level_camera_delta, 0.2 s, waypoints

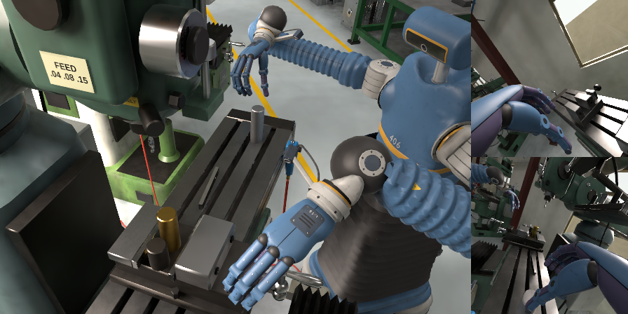R 64 558 964, 3 86 -52, -69 -36 -63, 69, tips 15 -2 145, 23 81 142, 6 83 142, -10 85 137. L 23 506 320, -45 88 -13, 54 38 75, 65, tips 15 -1 143, 23 -82 142, 6 -82 142, -10 -82 138. Camera 733, 0 64 77, 100 0 0

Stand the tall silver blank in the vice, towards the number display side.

R503518500494494500505t500497496i500503501m500501501r500500500 L526497473500500500499t500501500i500499500m500500501
